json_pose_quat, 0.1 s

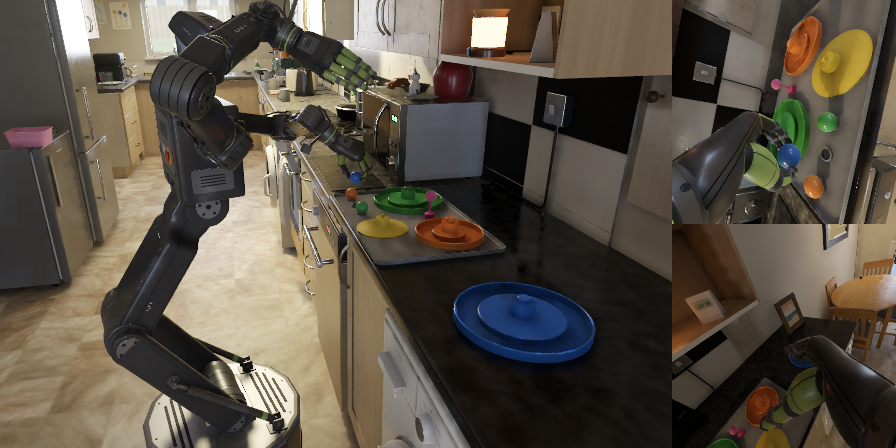R 293 -378 432, 79 6 -61, 8 -100 0, 96, tips 15 -12 123, 21 106 124, 4 106 125, -13 107 122, -28 104 102. L 458 -90 106, 37 27 -89, -64 77 -4, 32, tips 15 -22 125, 24 -68 126, 6 -68 125, -9 -40 57, -21 -40 52. Base. Camera -244 -1362 528, 41 83 -37, 89 -45 -1
{"right": {"position": [0.293, -0.378, 0.432], "rotation": [0.017, -0.895, -0.038, -0.443], "gripper": 0.096, "thumb": [0.015, -0.012, 0.123], "index": [0.021, 0.106, 0.124], "middle": [0.004, 0.106, 0.125], "ring": [-0.013, 0.107, 0.122], "little": [-0.028, 0.104, 0.102]}, "left": {"position": [0.458, -0.090, 0.106], "rotation": [0.228, -0.336, 0.912, 0.065], "gripper": 0.032, "thumb": [0.015, -0.022, 0.125], "index": [0.024, -0.068, 0.126], "middle": [0.006, -0.068, 0.125], "ring": [-0.009, -0.040, 0.057], "little": [-0.021, -0.040, 0.052]}, "base": [0.000, 0.000, 0.000]}

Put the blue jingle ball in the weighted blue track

{"right": {"position": [0.293, -0.377, 0.432], "rotation": [0.016, -0.895, -0.038, -0.444]}, "left": {"position": [0.458, -0.089, 0.106], "gripper": 0.017, "thumb": [0.016, -0.035, 0.122], "index": [0.023, -0.060, 0.124], "middle": [0.006, -0.062, 0.123], "ring": [-0.010, -0.041, 0.056], "little": [-0.021, -0.040, 0.051]}, "base": [0.000, -0.002, -0.001]}
